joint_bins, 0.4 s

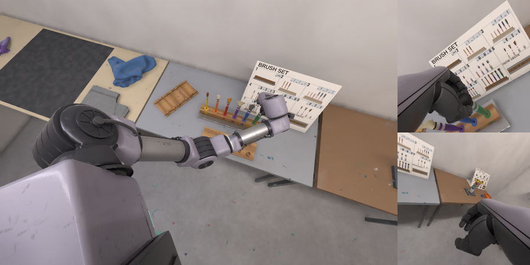R joints 6 17 135 15 -102 12, 441 -311 1120, 0 1 -100, 100 0 0, 24, tips 15 27 124, 22 66 125, 5 66 125, -11 40 66, -27 38 60. L joints 33 -8 62 -36 -71 53, 648 272 988, 1 0 -100, -70 -72 -1, 21, tips 15 -27 124, 22 -64 125, 5 -63 125, -12 -43 56, -28 -40 51. Torso joints 597. Base. Head 64 68. Camera 185 51 1684, 16 34 -93, 90 -44 0

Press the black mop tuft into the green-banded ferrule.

128 128 128 128 128 128 64 128 128 128 128 128 128 128 128 128 128 128 128 128 128 128 128 128 127 128 129 128 56 126 145 133 129 121 130 128 119 132 128 128 128 128 128 128 128 128 128 128 128 128
